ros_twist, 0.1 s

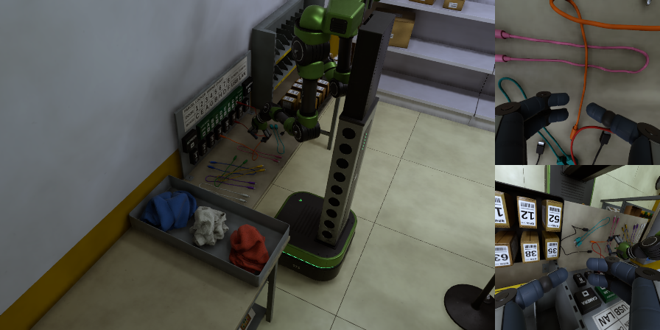R 301 -322 314, 10 46 -88, -24 87 43, 24, tips 0 -21 129, 12 20 131, -12 20 131. L 376 48 44, -3 -2 -100, 100 7 -3, 22, tips 0 20 129, 12 -19 131, -12 -19 130. Base. Camera -429 1687 1490, 35 -66 -67, -88 -48 1

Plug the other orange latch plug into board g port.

right_twist: {linear: {x: 0.000, y: 0.000, z: 0.000}, angular: {x: 0.00, y: 0.00, z: 0.00}}
right_gripper: {position: 0.024}
right_thumb: {thumb_x: 0.000, thumb_y: 0.000, thumb_z: 0.000}
right_index: {index_x: 0.000, index_y: 0.000, index_z: 0.000}
right_middle: {middle_x: 0.000, middle_y: 0.000, middle_z: 0.000}
left_twist: {linear: {x: 0.013, y: 0.010, z: -0.099}, angular: {x: 0.01, y: 0.01, z: -0.06}}
left_gripper: {position: 0.016}
left_thumb: {thumb_x: 0.000, thumb_y: 0.000, thumb_z: 0.000}
left_index: {index_x: 0.000, index_y: 0.017, index_z: -0.005}
left_middle: {middle_x: 0.000, middle_y: 0.018, middle_z: -0.005}
cmd_vel: {linear: {x: 0.000, y: 0.000}, angular: {z: 0.00}}
